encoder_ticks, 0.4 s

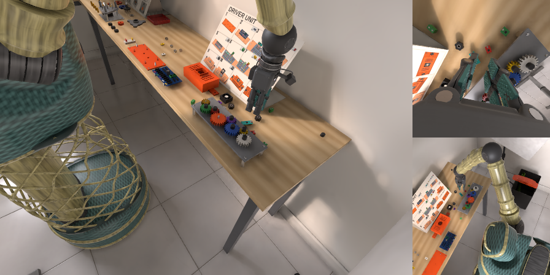R joints 151 21 -15 116 -20 -32 63, 612 -459 115, -1 0 -100, -94 -35 1, 25. Torso joints 563. Base. Camera 128 -789 568, 42 50 -75, 81 -58 7
3766,2288,1881,3365,1820,1678,2767,25,563,0,0,2048

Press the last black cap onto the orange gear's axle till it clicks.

3684,2329,1890,3208,1842,1621,2768,28,562,0,0,2048
